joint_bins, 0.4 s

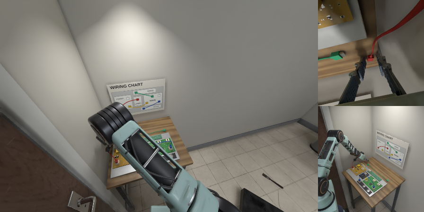R joints -55 58 -5 88 -96 18 -54, 546 492 25, 63 22 -74, -32 95 1, 34. Torso joints 387. Base. Camera 7 135 718, 80 0 -60, 0 -100 0

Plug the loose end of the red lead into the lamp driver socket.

128 128 129 127 133 130 125 0 128 128 128 128
